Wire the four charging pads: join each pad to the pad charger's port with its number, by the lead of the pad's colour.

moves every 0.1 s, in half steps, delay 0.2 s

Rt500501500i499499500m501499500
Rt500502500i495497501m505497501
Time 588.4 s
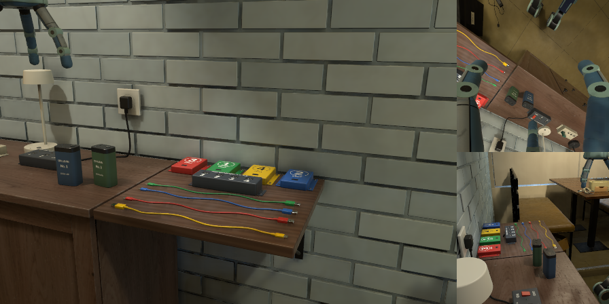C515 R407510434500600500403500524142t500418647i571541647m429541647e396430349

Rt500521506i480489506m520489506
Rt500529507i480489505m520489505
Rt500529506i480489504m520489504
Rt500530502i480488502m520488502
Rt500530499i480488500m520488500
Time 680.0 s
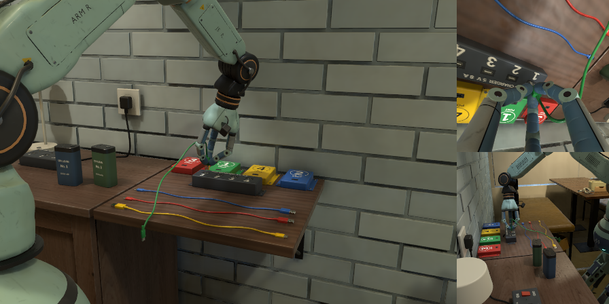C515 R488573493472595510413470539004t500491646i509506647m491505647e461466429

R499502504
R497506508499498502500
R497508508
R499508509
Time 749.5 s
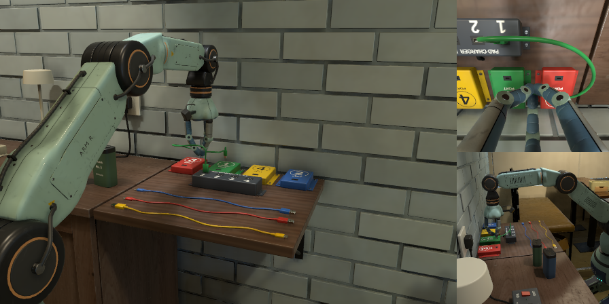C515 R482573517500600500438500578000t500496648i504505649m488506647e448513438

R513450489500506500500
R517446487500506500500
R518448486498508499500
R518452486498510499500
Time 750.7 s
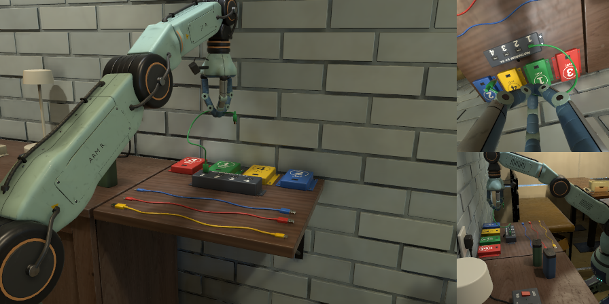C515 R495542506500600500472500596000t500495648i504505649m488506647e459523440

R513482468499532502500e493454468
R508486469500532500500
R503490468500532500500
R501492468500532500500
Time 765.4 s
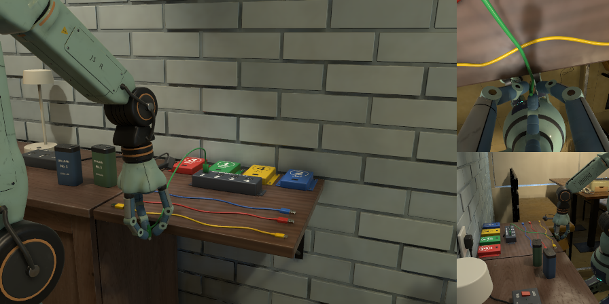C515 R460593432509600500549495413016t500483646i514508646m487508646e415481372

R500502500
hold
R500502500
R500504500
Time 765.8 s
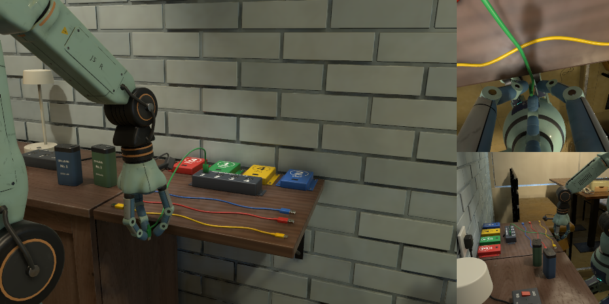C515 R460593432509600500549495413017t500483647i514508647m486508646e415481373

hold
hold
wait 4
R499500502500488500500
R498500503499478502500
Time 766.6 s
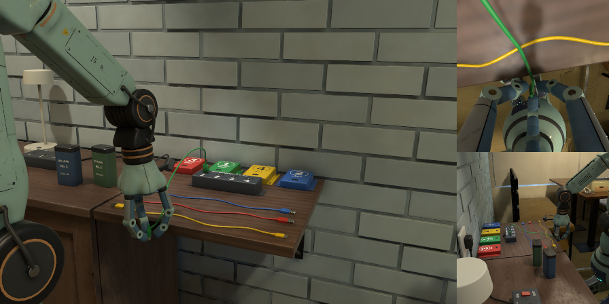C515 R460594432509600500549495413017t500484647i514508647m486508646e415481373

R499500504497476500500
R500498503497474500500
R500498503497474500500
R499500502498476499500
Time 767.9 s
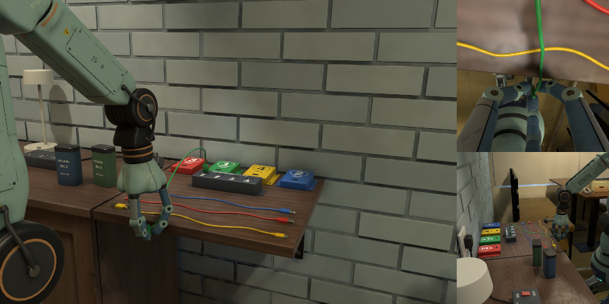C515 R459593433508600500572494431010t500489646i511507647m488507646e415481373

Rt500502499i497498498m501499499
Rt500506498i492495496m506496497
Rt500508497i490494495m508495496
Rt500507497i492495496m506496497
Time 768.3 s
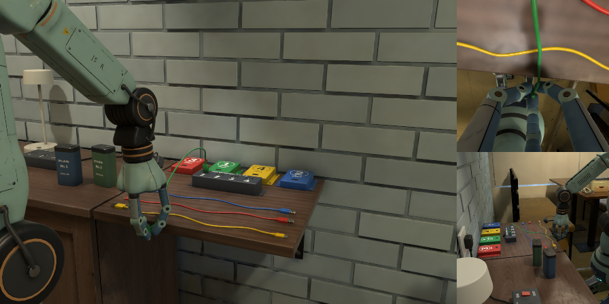C515 R459593433508600500572494431008t500490647i510506647m489507647e415481373

hold
Rm506496497
hold
hold
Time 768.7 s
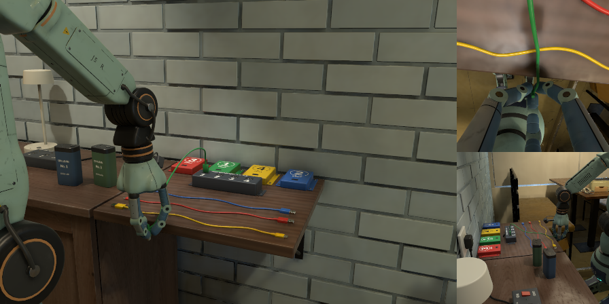C515 R459593433508600500572494431006t500491647i510506648m490506647e415481373

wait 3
R500486500
R498468499
R496452499500498500500
R495444504500494500500
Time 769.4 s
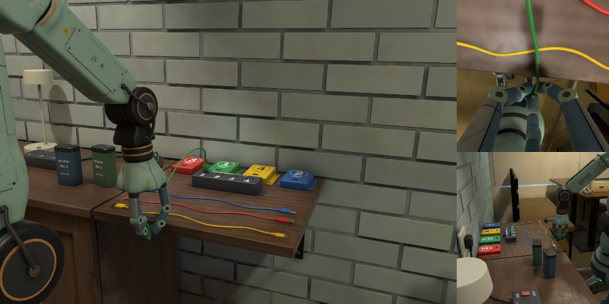C515 R459591433508600500572494431006t500491647i510506648m490506647e414481371

R494444518499488502500
R494448533499484502500t500507497i491494495m507496496
R496452546499480502500t500508496i490494494m508495495
R500456554500480500500i489494494m509495495
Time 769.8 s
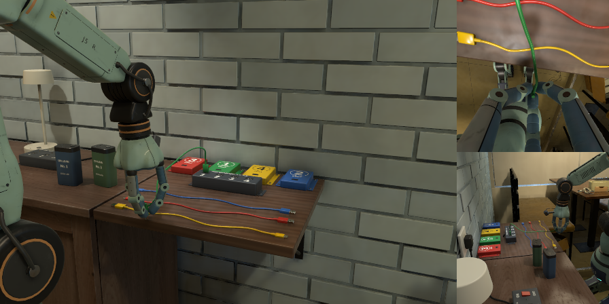C515 R458579436508600501577494436006t500491647i509506648m490506647e413481367

R502458558500480500500t500507496i491494495m507496496
R505460558500480503500t500508496i490494494m508495496
R508458557500476503500t500507497i491494495m507496497
R508460553502470501500t500506497i492495495m506496497
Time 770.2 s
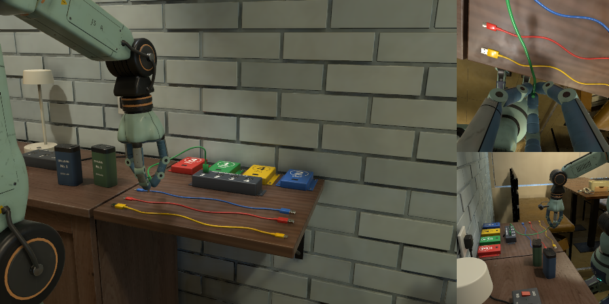C515 R458569447508600502586494449005t500491647i509506647m490506646e418481373

R508458553502468501500
R508458553500468503500i492495496
R509458559500466503500
R511462557502468501500t500507497i493494496
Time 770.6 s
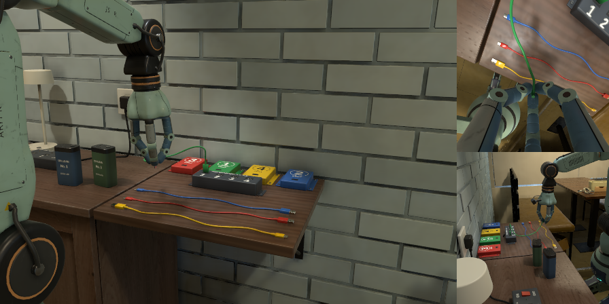C515 R460559460506600503595496469005t500491647i508506647m490506646e422481381

R512466558502468501500i493493495m505497497
R512472558500468503500t500508497i492492495m506497497
R512480558500468503500t500507496i493493495m505497497
R514488559502468501500t500508496i492492495m506497497
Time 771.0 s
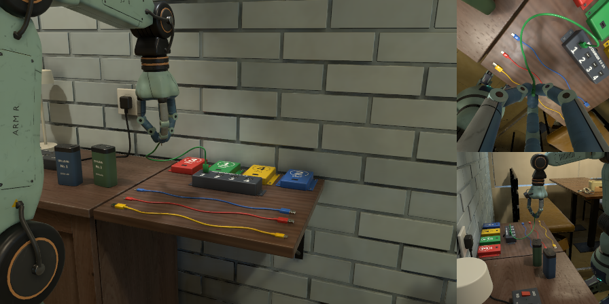C515 R462551472503600505600497494002t500491647i507507647m493504645e426483391

R517496559502466501500t500507496i493493495m505497497
R521502557502466501500t500506497i494493496m504498498
R526508556502468501500t500507497i493493496
R531512557502468501500t500506497i494493496
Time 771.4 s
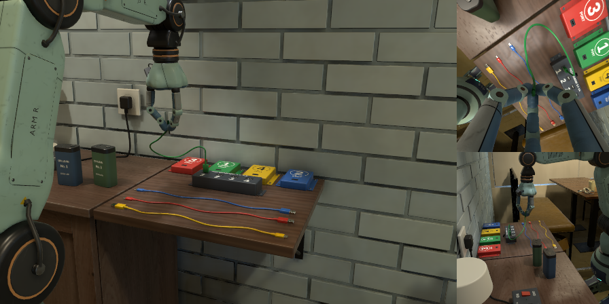C515 R465549485500600505598499520002t500492647i507507647m493504645e432487404

R535516557500468503500
R536520556500468503500t500507497i493493496
R537522551502466501500t500508496i492492495m505497497
R538524547502466501500m506497497
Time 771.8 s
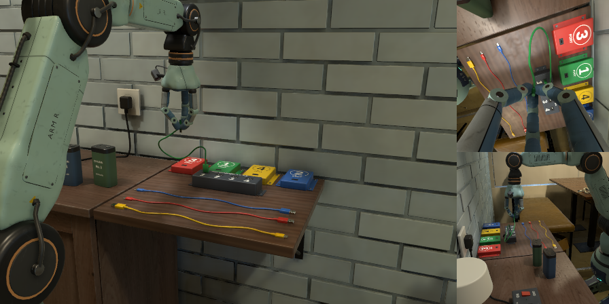C515 R473552498497600505590501543002t500491647i507507647m493504645e439495418

R539526538502470501500
R541528535502472501500t500507496i493493495m505497497
R545532530502478501500t500507497i494493496m504498498
R551540525500482500500t500506497
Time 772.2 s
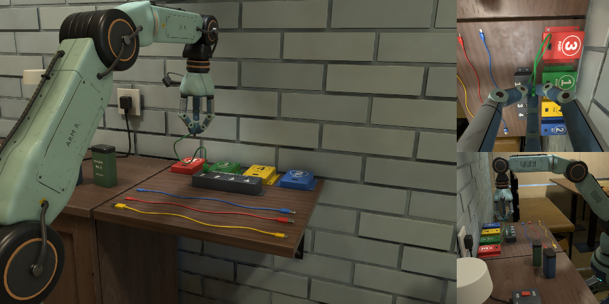C515 R481557508494600504577501564002t500492647i507507647m493504645e447505429

R549546518500484500500i495494496m503498498
R539550511503486500500
R526552504
R513550499500498500500i494493496m504498498
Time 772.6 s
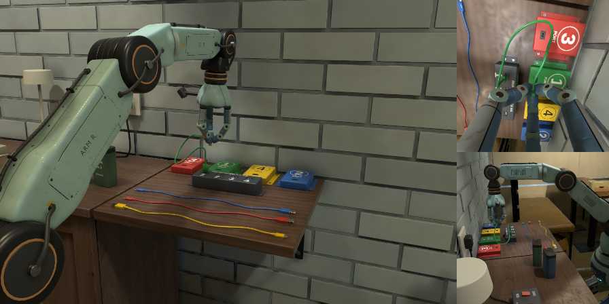C515 R491566512493600504567502574002t500491647i507507647m493504645e454514435

R506542499
R501530498
R500516497
hold
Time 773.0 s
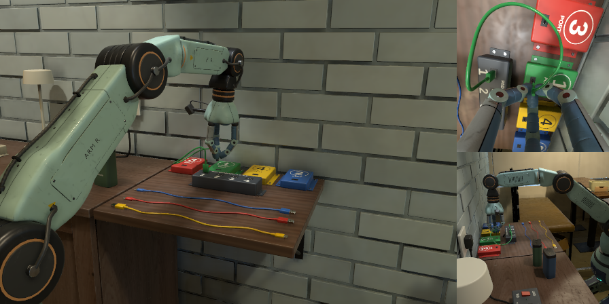C515 R494576513493600504565502576002t500492647i507507647m493504645e454514435

hold
hold
R502506501500504500500
R504512501497508500500
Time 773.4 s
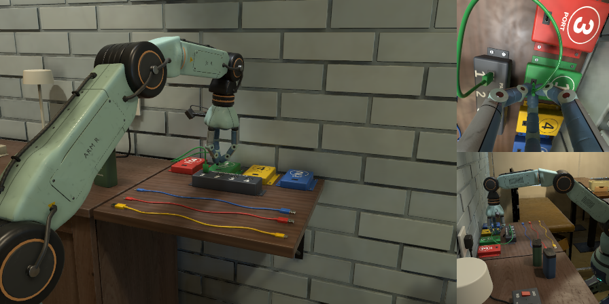C515 R494578512493600504565502576002t500492647i507507647m493504645e454514435

R504512501496510502500
R504512501498510503500
R503508500
hold
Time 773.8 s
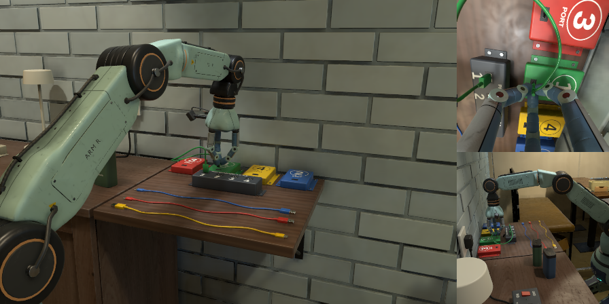C515 R495580512492600503570504572002t500492647i507507647m493504645e455516436

hold
R500500500
R501502498
hold
R500502500
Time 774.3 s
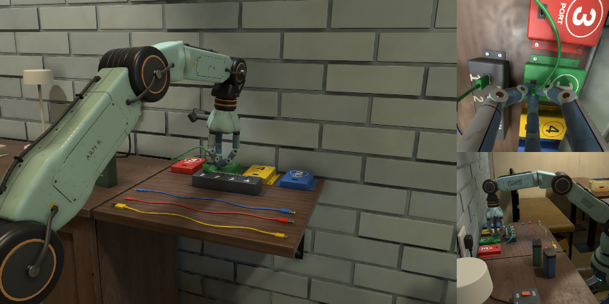C515 R495581512492600503571504571002t500492647i507507647m493504645e456516436

R499504502
R499504502
hold
hold
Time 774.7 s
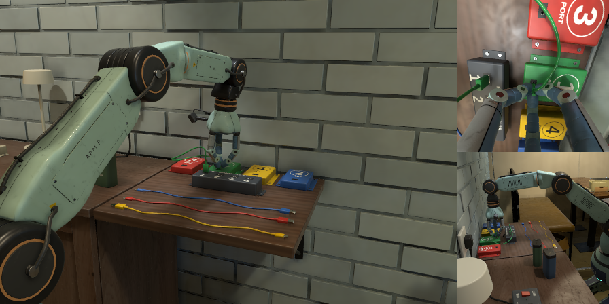C515 R495581512492600503571504571002t500492647i507507647m493504645e456516436

R500500500t500507497i493493496
R500498500t500508496i492492495m505497497
Rt500507497i493493496
R499500502t500506497i494494496m503498498
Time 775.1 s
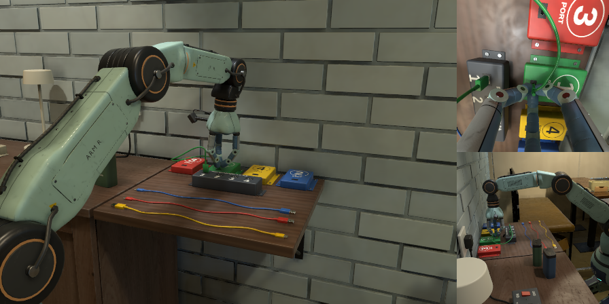C515 R495581512492600503571504571002t500492647i507507647m493504645e456516436

hold
hold
R500502500
R500504500
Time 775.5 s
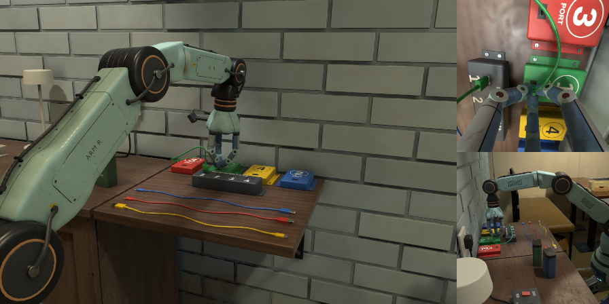C515 R495581512492600503571504571002t500492647i506507647m493504645e456516436

hold
hold
Rt500508496i491492494m507497497
R501504498t500514492i485488489m513493492
Rt500518489i480485484m518490487
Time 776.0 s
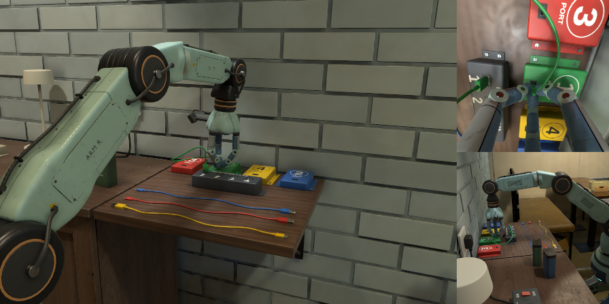C515 R495581512492600503571504571002t500492647i506507647m493504645e456516436

Ri480485484
hold
R500504500t500516491i483486487m515492490
R500506500t500517490i481484485m516491488
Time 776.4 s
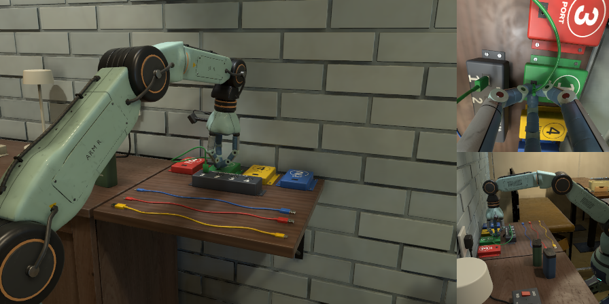C515 R495581512492600503571504571000t500493646i505507646m494503644e455516436

R502506501
R502508501
R500508500
hold
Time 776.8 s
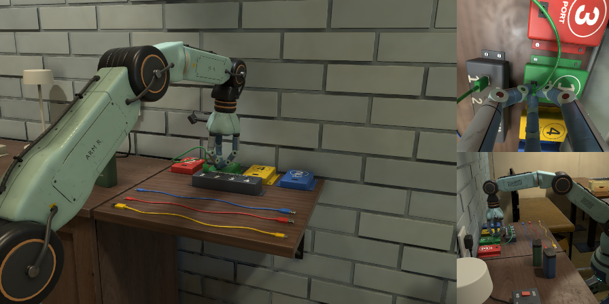C515 R495582512492600503571504571000t500493646i504507646m495503644e456516436

hold
hold
hold
hold
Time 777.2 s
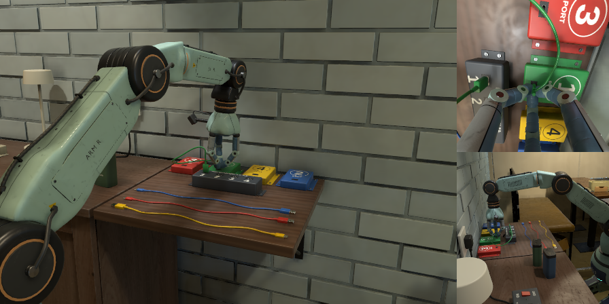C515 R495582512492600503571504571000t500493646i504508646m495502643e455516436

Ri486487489m495503502
Ri489490492m492504503
Rm492504503
Rt500515491i490487492m494503502
Rt500513492i490485491m501500500
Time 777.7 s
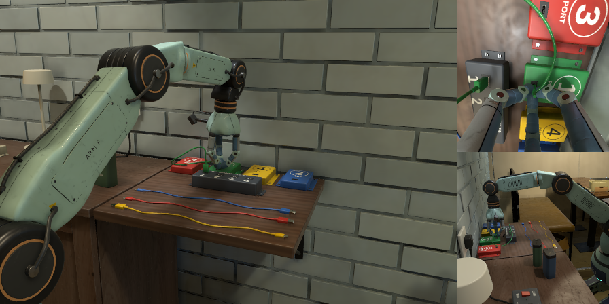C515 R495582512492600503571504571002t500495645i503510646m490505645e455516436

Rm504498499
hold
hold
hold
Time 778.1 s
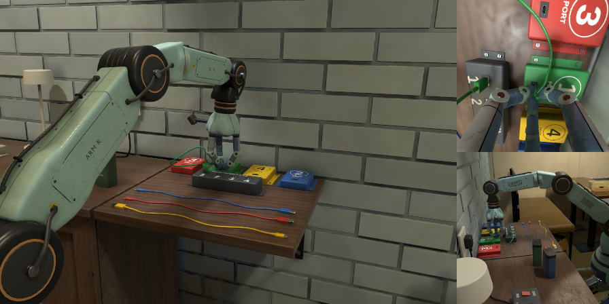C515 R495582512492600503571504571003t500496645i503511646m489506646e455516436

R502504501501500498500
R500506500502498497500
R500506500505498494500
R498504499509498491500
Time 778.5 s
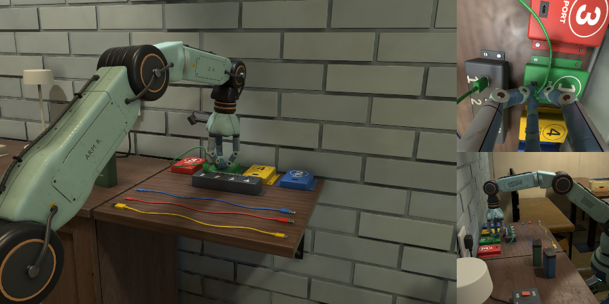C515 R495582512493600504570502571003t500496645i503511646m489505646e455515435

R498504499510496490500
R498504499509496491500
R498506499509498491500
R498506499506498492500
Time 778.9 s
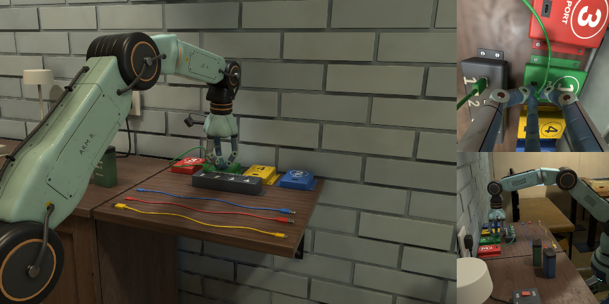C515 R495582512499599510568493573003t500496644i503512646m489505646e451509431

R498504499505498494500
R500504500504498495500
hold
hold
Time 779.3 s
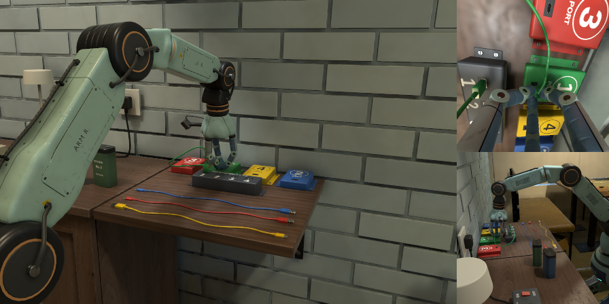C515 R494582512504599514567487573003t500496644i503512646m489505646e449506429

R502506501
R502508501
R500510503
R500512503500500500500
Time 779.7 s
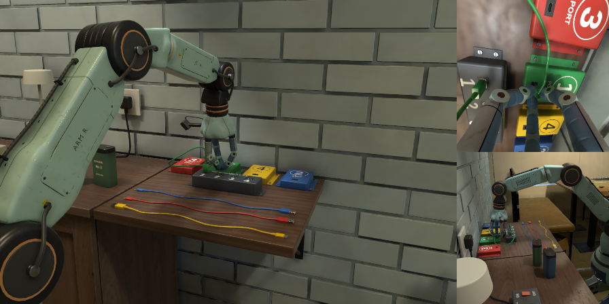C515 R494583511504599515566487573003t500497644i503512646m489505646e449506429

hold
hold
R502506504494502501500t500494503i505492501m503498501
R503504507488504503500
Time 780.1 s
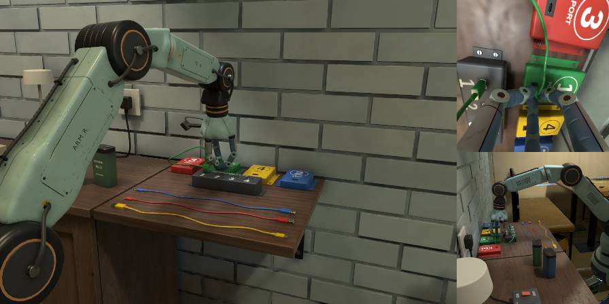C515 R494583512504599515566486574003t500497644i502513646m490506646e449506429

R501502506486504505500m504498500
R499500504486504505500m505498500
R500498503488504503500m505498500
R500496503488504503500m505498500
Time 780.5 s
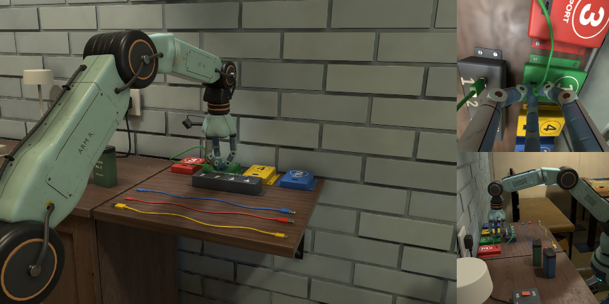C515 R495583512501600506569495572003t500490647i507508647m492504647e452511433

Rt500504499i497495498m504498498
Rt500508496i492492495m508496494
Ri491492495m508496494
Rt500507497i492493496
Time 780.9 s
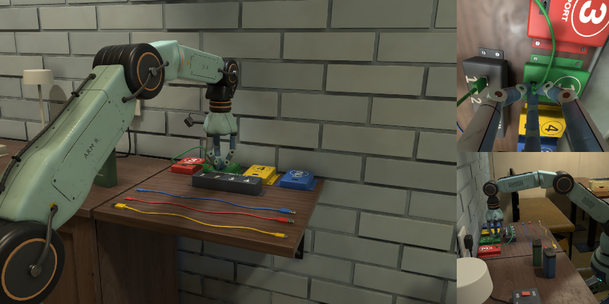C515 R495582512500600500570500571002t500491647i508507647m494503647e453515436

Rt500507497i492493495
Ri493493495m507497496
R500500500500500503500
R503500500503500507500i492492495m508496496
R503500500504500508500i493493495m507497496
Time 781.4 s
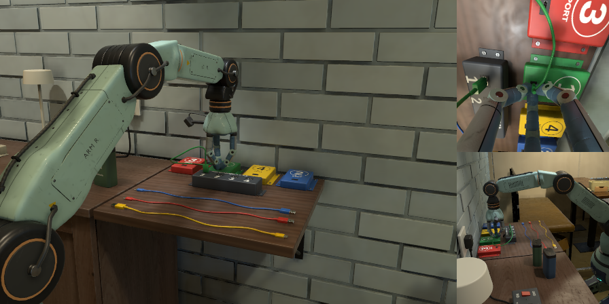C515 R495582512499600500570500571000t500491647i507507647m495502647e453515436

R503500500503500510500t500506497i493493496
R503500500503500510500
R503502500504500508500
R501502498
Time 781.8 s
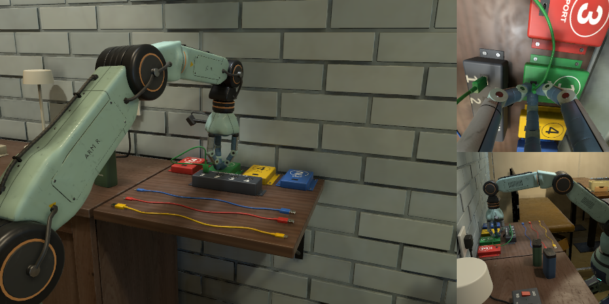C515 R495582512493600502570503571000t500491647i507507647m495502646e455516436

R501500498500500503500
hold
hold
hold
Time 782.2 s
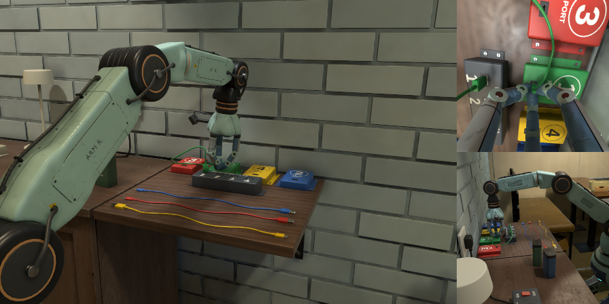C515 R495582512490599504570504571000t500491647i507507648m495502646e456516436

R497500500i494494496m505498497
R494500501t500502498i498496497m500500498
R492500501t500497499i503499499m495503500
R492498501498504499500t500495499i505500499m493505500
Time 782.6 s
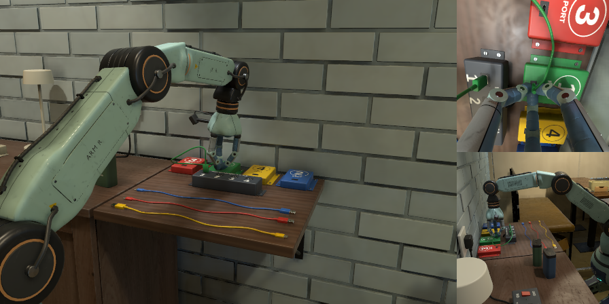C515 R495582512490599504570504571001t500491647i507507648m495502646e456516436

R493496503498516496500t500495500i506500500m493505501
R496498502496530495500i505500500
R498498499495534494500t500499500i502500500m498501500
R498498499495534494500
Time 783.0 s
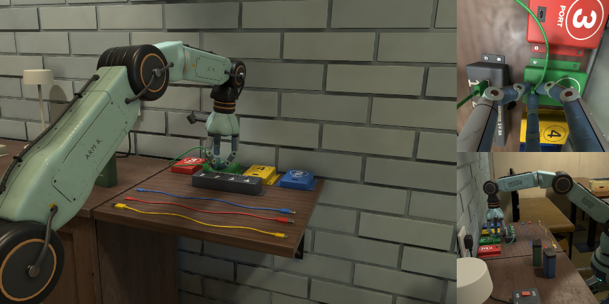C515 R494582513492600504576504565012t500486646i512507647m488507646e454515436

R499496502496534492500m501499500
R499492502497534493500i499500500
R500490500498526496500
R498488499497518498500
